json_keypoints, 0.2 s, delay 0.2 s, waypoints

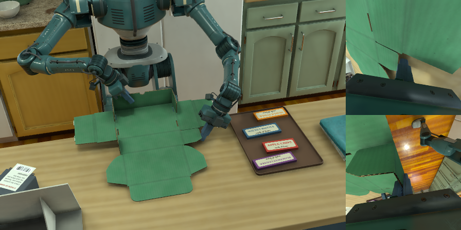R 399 -63 973, -9 50 -86, -100 -1 9, 2. L 579 183 878, 11 -53 -84, 2 85 -53, 0. Base. Camera 1850 -114 1938, -80 12 -59, 18 98 -4
{"right": {"points": [409.9, -122.7, 1076.6, 410.5, -62.9, 971.9, 388.2, -63.2, 974.0]}, "left": {"points": [566.6, 246.8, 979.6, 579.4, 192.0, 873.1, 579.1, 175.0, 883.7]}, "base": [0.0, 0.0, 0.000]}

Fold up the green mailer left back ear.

{"right": {"points": [408.5, -122.7, 1074.0, 408.7, -62.6, 969.6, 388.7, -62.9, 971.4]}, "left": {"points": [568.6, 231.9, 1008.4, 580.5, 182.5, 899.2, 580.3, 164.6, 909.1]}, "base": [0.1, -0.3, 0.000]}
